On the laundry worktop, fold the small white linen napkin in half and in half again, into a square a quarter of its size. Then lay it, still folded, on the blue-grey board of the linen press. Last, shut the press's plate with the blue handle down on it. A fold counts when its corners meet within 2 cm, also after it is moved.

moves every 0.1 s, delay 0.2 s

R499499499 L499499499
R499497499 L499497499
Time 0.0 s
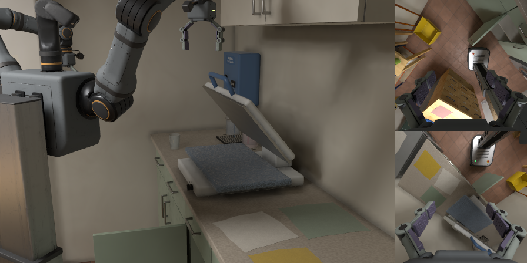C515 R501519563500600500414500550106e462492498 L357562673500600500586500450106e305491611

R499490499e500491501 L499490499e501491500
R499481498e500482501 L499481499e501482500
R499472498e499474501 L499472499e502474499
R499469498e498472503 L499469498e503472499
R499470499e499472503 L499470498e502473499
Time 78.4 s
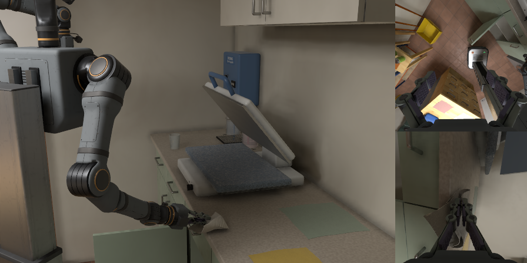C515 R504669576580534550532406513002e427598494 L356544673500600500586500450106e306473611

R514500502500497500500
R513500502
R509501501
hold
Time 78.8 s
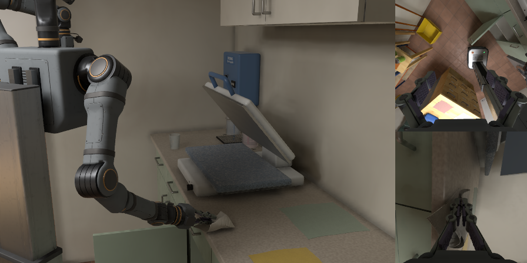C515 R510669577578534552531406514002e432599494 L356544673500600500586500450106e306473611

hold
hold
R499496499504500500500
R498491498509500499500
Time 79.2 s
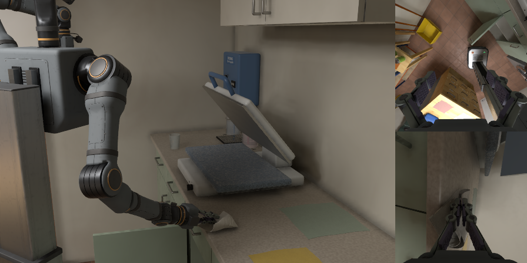C515 R511669577578534552531406514002e433599494 L356544673500600500586500450106e306473611

R494488496515501499500
R489489494518501500500
R483493492521502501500
R480496492521501502500
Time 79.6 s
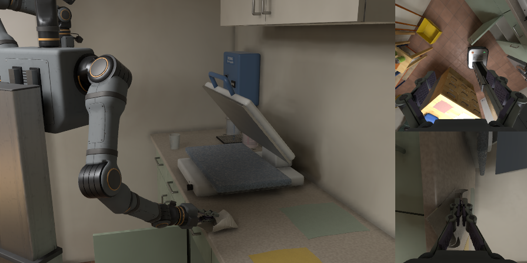C515 R509666577579526556531405501002e432598493 L357544673500600500586500450106e306473611

R480500492521501504500
R482503492520500505500
R486505493517500506500
R490506494513500505500
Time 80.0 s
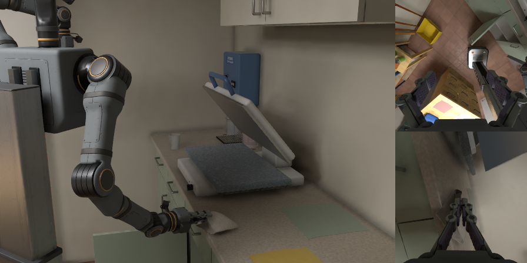C515 R502666574579514560534409477002e427598494 L356544673500600500586500450106e306473611

hold
R498502498504500502500
hold
hold
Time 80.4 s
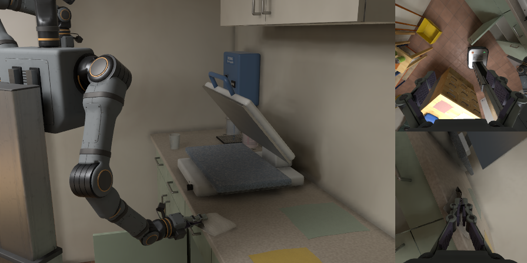C515 R500668573578511561538414466002e426599495 L356544673500600500586500450106e306473611

hold
R499496500503501502512
R498493501506501505500
R497492502510502508500
R497493502513502510500
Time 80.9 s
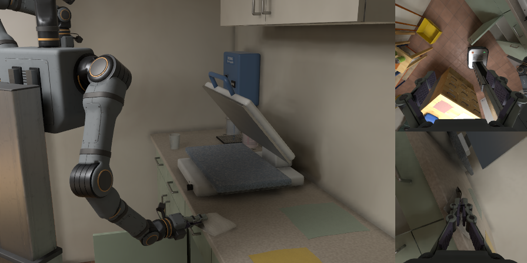C515 R500667573579510561539415464002e426599495 L356544673500600500586500450106e306473611

R496494503515502511500
R496495503516502512500
R496494503516502513500
R496494504516502513500
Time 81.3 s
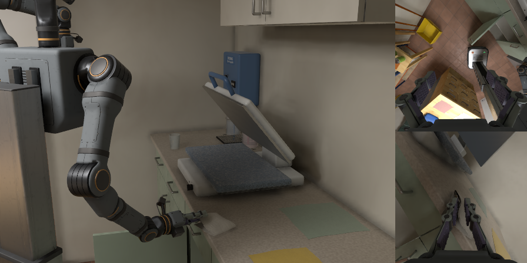C515 R499665574579510561547427451014e425598494 L356544673500600500586500450106e306473611

R495493504516502513500
R494493505516502512500
R493493505516502512500
R491494506515502511500
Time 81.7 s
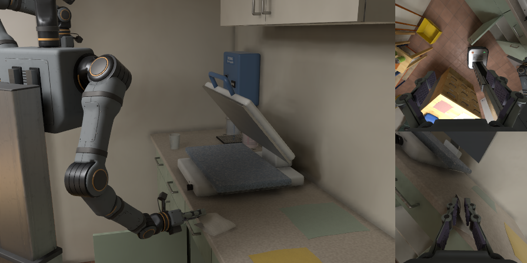C515 R497663576579511561556446437014e423598494 L356544673500600500586500450106e306473611

R488493507512501509500
R486493508509501507500
R489494505506500504500
R495496503503500502500
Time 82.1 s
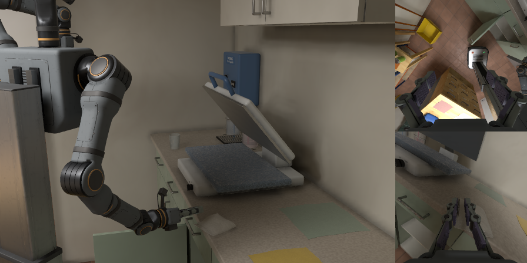C515 R494661579579511561560465428014e419597495 L356544673500600500586500450106e306473611

hold
hold
hold
R502499498506502505500
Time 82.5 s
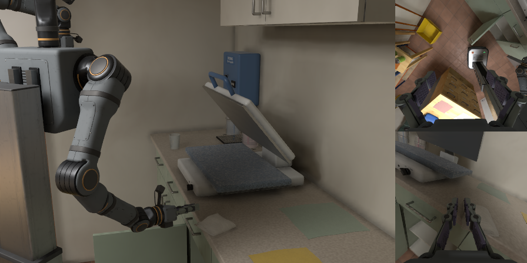C515 R492660580579511561561469427014e418597495 L356544673500600500586500450106e306473611

R505499499512505511500
R508498499520508519500
R510498499524510523500
R512497499527511526500
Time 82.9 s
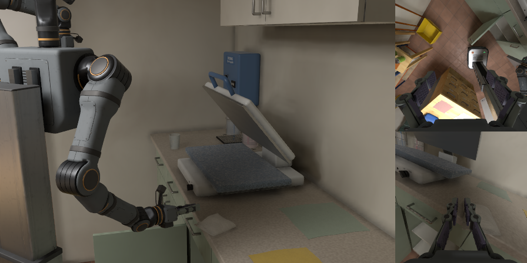C515 R493660580580512559560480423014e418597495 L356544673500600500586500450106e306473611

R512498499528511527500
R512497499528512527500
R512498499528512528500
R512498499528512527500
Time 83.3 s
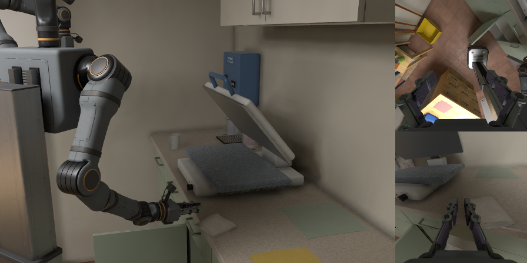C515 R497659580582518554549525416014e419597495 L356544673500600500586500450106e306473611

R511498500528511527500
R511499499528511527500
R510500499528512527500
R510503499527514527500
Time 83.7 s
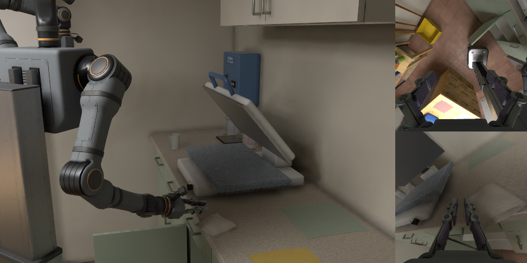C515 R501659580582528550523564427014e422597493 L356544673500600500586500450106e306473611

R510505500526516526500
R509507500524516524500
R506508500522515521500
R503509499516511516500
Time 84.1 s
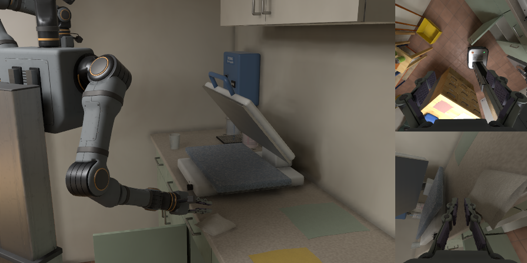C515 R505660580579539547483588456014e426597492 L356544673500600500586500450106e306473611

R501509498511507510500
R499510497505504505500
R497511496503502503500
R495511496
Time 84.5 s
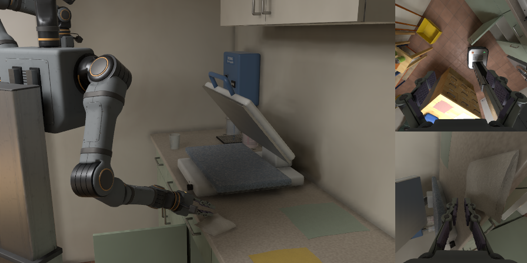C515 R506663580578543545466590472014e428598493 L356544673500600500586500450106e306473611

R495511495502501501500
hold
hold
R500501499
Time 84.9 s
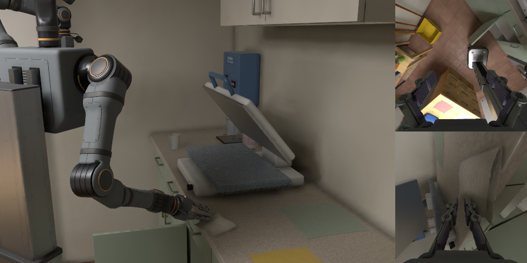C515 R505667579578544545464590475014e427599494 L356544673500600500586500450106e306473611

hold
R500500499
hold
R496500497
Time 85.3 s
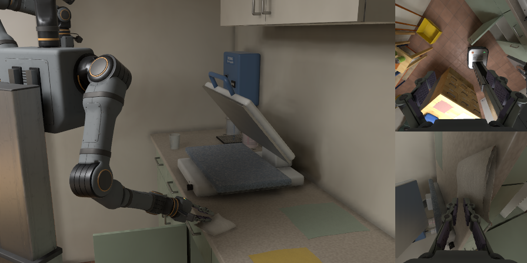C515 R505668579578544545464590476014e427599495 L356544673500600500586500450106e306473611

R493500496
R490500495
R490500495
R493500496
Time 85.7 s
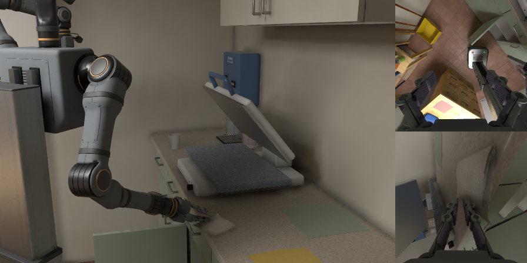C515 R503668578578544545464590475014e425598494 L356544673500600500586500450106e306473611

hold
hold
hold
R498493498500500499500
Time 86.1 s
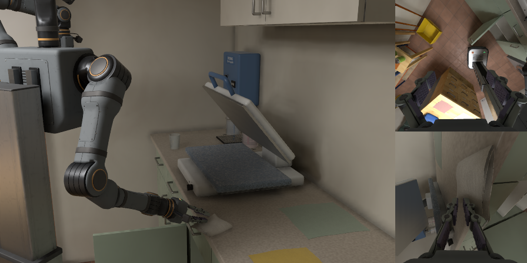C515 R501668578578544545464590476014e423598494 L356544673500600500586500450106e306473611

R494487496501500498500
R485486491504499495500
R476491486507499491500
R466498481510499487500
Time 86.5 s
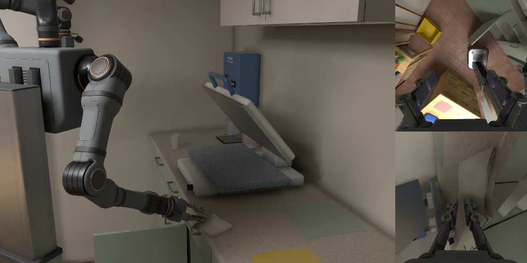C515 R499665577579541545466591476014e421596492 L357544673500600500586500450106e306473611

R461503479512498485500
R462512480512497485500
R469520483511496486500
R481524488509497489500
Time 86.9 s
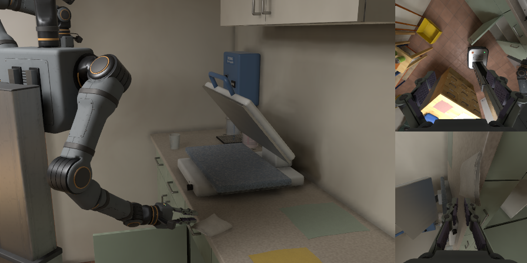C515 R487665570584522550482597487014e412594493 L356544673500600500586500450106e306473611

R491523493507498491500
R497516497504499495500
hold
hold
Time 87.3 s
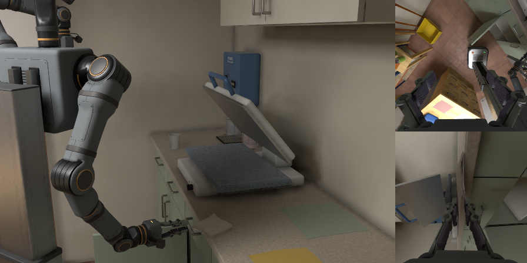C515 R482674567584507554494600496014e414599500 L357544673500600500586500450106e306473611

hold
hold
hold
R504500500500501500530
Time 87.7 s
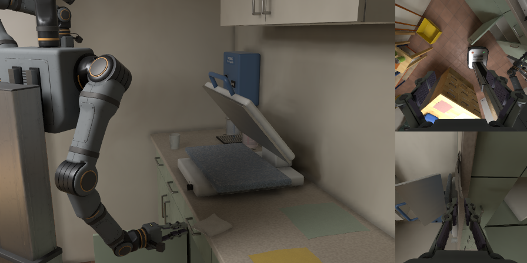C515 R482674567584507554494600496014e415599501 L356544673500600500586500450106e306473611

R507500502500502500500
R509499503
R509499503500502500500
R511499504500503500500
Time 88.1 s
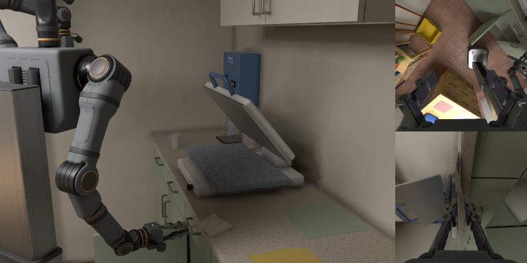C515 R484674568585507553494600496026e415600502 L356544673500600500586500450106e306473611

R513499505
R517498507500503500500
R519498507500503500500
R520498508500504500500
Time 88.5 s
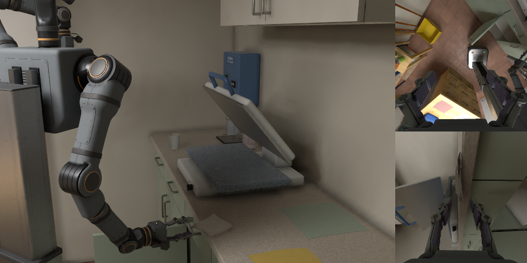C515 R488674570586507550494600496044e417601503 L356544673500600500586500450106e306473611

R518498507
R513498505
R506499502500501500500
hold
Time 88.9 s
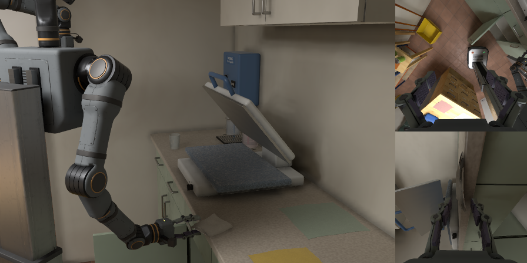C515 R495673572588507547494600496044e421603505 L356544673500600500586500450106e306473611

hold
hold
hold
hold
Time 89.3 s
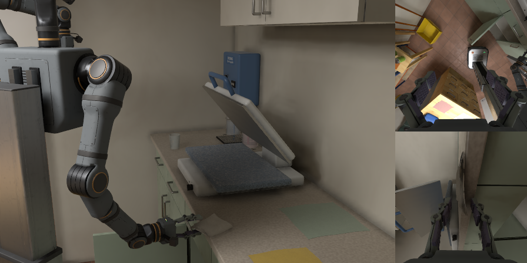C515 R495673573588507546494600496044e421603506 L356544673500600500586500450106e306473611

R500499499501500500460
R500499498501500500460
R500499498500500500460
hold
R500499499500500500462
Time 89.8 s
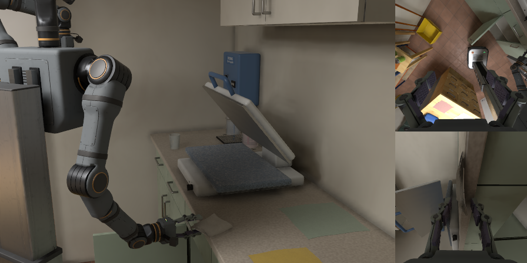C515 R495673573588507547494600497038e421603506 L356544673500600500586500450106e306473611

hold
hold
hold
hold
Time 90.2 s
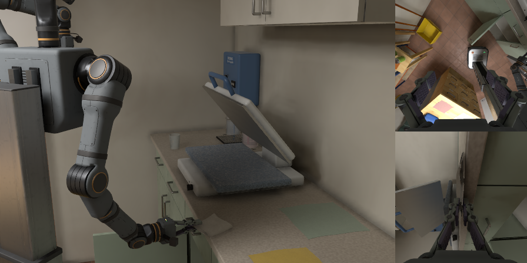C515 R495673573588507547494600497003e421603506 L356544673500600500586500450106e306473611

hold
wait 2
R502490500498501504500
R505479501496501508500
R507469503494501512500
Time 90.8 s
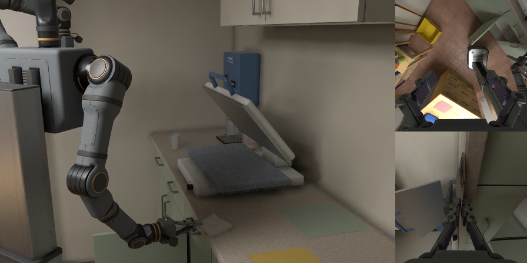C515 R495673573588507546494600497003e420603505 L356544673500600500586500450106e306473611

R507464503493501513500
R510460506493500514500
R512457509493500514500
R515455512493499515500
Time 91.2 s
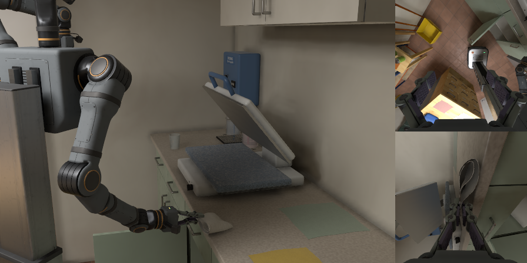C515 R498661574587525543477597488003e417596494 L356544673500600500586500450106e306473611

R516454513492498515500
R517454516492497515500
R519455522491495515500
R520455530491492515500
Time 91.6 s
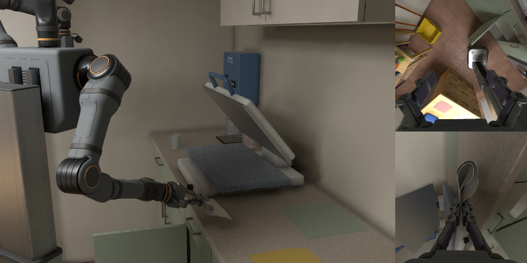C515 R503647578581542542463591481003e427592485 L356544673500600499586500450106e306473611

R522458539492489513500
R523462545493486510500
R525465550494485507500
R524468553495484506500
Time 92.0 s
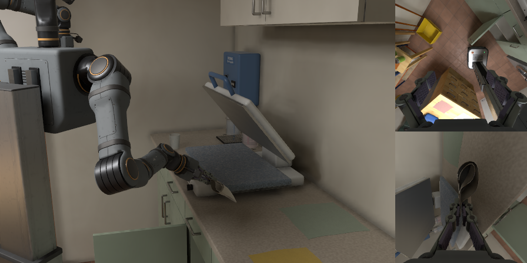C515 R510632589568559544451581468003e458589486 L356544673500600500586500450106e306473611

R522473556497483505500
R520479559498483504500
R518487562499483502500
R516493565500483501500
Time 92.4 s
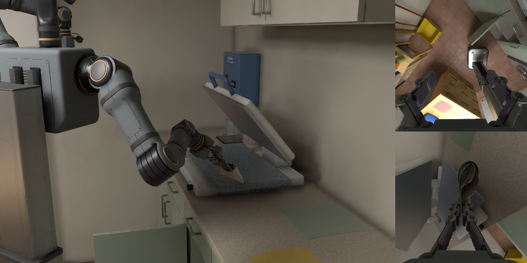C515 R521621610552566553454575452003e472591501 L357544673500600500586500450106e305473611

R514498566501482500500
R513499567501482500500
R513500566501483500500
R513501565501483500500
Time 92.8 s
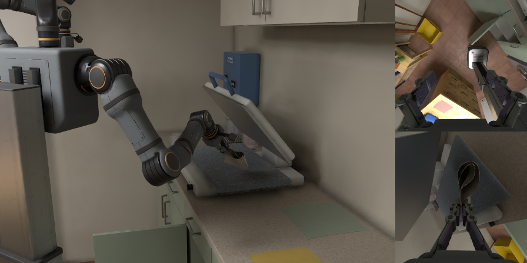C515 R526619630541567562463574443003e470600526 L357544673500600500586500450106e305473611

R512505560501485500500
R510509553501487500500
R509514543501491500500
R507517531500494500500
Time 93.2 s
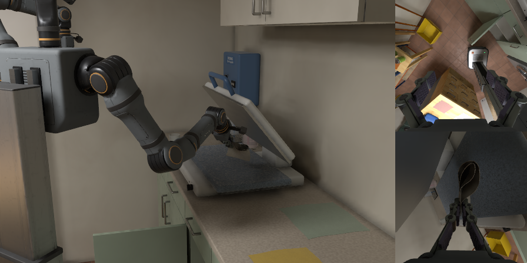C515 R532620653527567569475574438003e472597549 L357544673500600500586500450106e305474611

R503513518500497500500
hold
hold
R498501498500500500500
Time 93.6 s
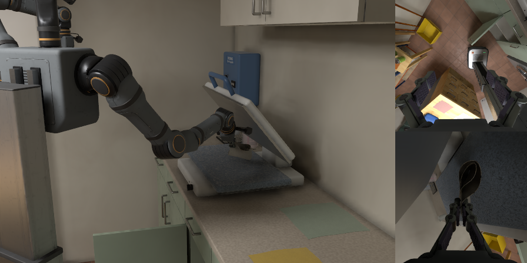C515 R534624664522567571480574436003e473593558 L357544673500600500586500450106e305474611

hold
hold
hold
hold
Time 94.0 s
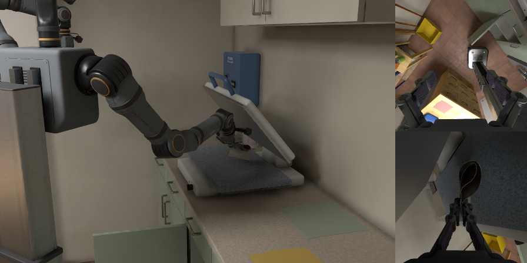C515 R534625664522567571480574436003e473593558 L356544673500600500586500450106e305474611

hold
hold
R498509495501500499500
R497520491502500499500
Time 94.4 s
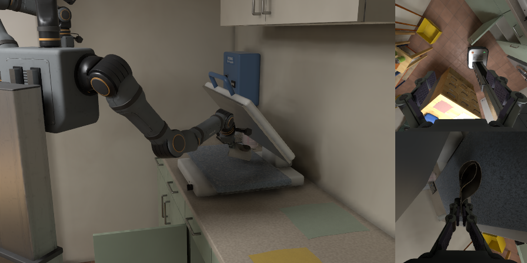C515 R534625664522567571480574436003e473593558 L357544673500600500586500450106e305474611

R495529486504500499500
R495530483505500499500
R494528480506500498500
R494525478506500498500
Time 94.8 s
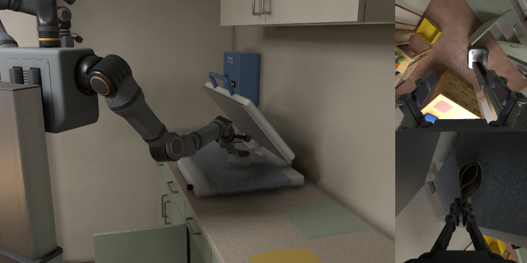C515 R533635660523563574481577439003e471596553 L357544673500600500586500450106e305474611

R493521477507500498500
R493518477507500498500
R493514479506500498500
R494511481505500498500
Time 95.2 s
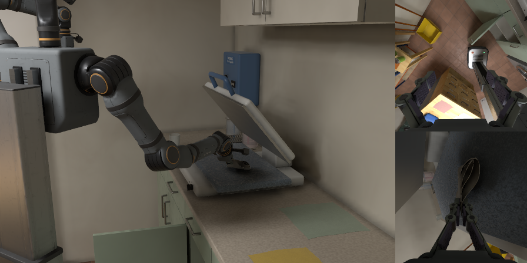C515 R531642653524558578483582445003e468600544 L357544673500600500586500450106e305474611

R495508482504500498500
R495508482504500499500
R494507482504499499500
R494507483
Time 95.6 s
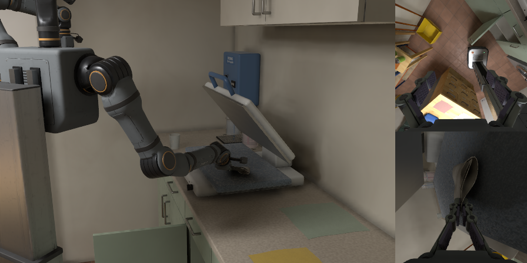C515 R528646646526552581484585450003e466602536 L357544673500600499586500450106e305474611

R496504487502500499500
R498501493
hold
hold
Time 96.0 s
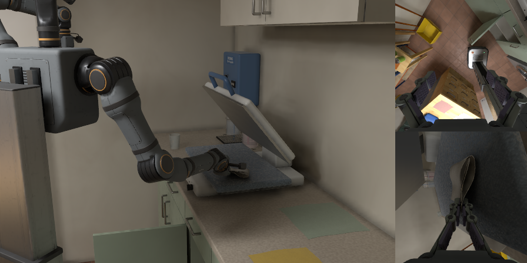C515 R527647642526550583485587452003e465603531 L357544673500600500586500450106e305474611

R499498498496500501513
R498497495492500503500
R497496490488500504500
R495496486485500505500
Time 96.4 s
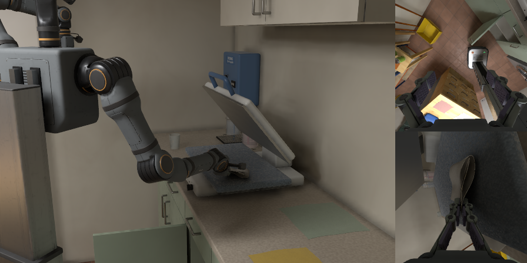C515 R527647642525554581484584449003e465603531 L357544673500600500586500450106e305473611

R494495482484500505500
R494492478484500504500
R494486476488501503500
R493479477491501503500
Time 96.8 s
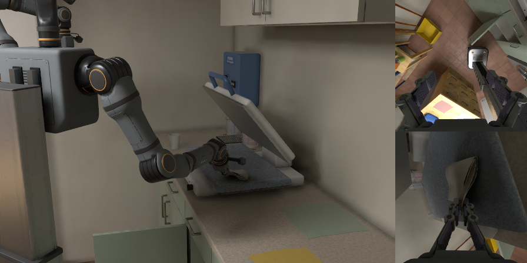C515 R525646637522569569479573435015e467602530 L357544673500600500586500450106e305474611

R493474480495502502500
R494473484498502501500
R496481490
hold
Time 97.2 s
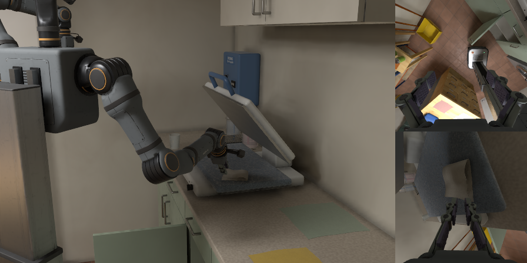C515 R523638629522574563476567429016e470599523 L357544673500600500586500450106e305474611

hold
hold
R503502513501498500500
R505504528501496500500
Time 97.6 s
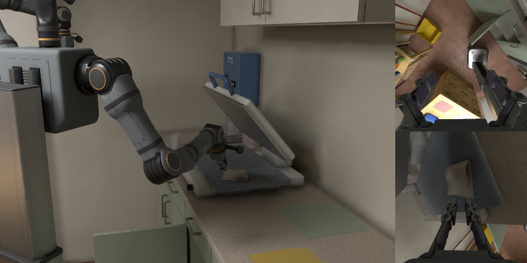C515 R523636629522574563476567430016e471599521 L357544673500600500586500450106e305473611

R508506544501494500500
R509507554501492499500
R511508559502492499500
R510507559502492499500
